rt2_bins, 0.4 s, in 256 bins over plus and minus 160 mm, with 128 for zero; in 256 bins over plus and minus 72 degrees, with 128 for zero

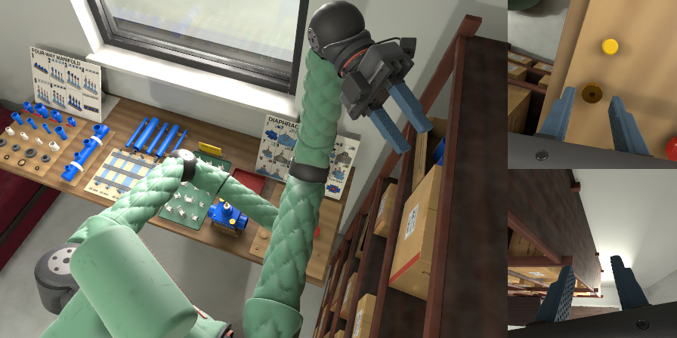R 423 -308 1090, -63 -76 -13, 4 -20 98, 40. L 580 -186 39, 0 0 -100, 98 21 0, 38. Base. Camera 46 -250 1482, 49 23 -84, 44 -90 1

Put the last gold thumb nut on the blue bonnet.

0 128 128 128 128 128 128 161 128 128 113 128 128 128 166 128 128 128
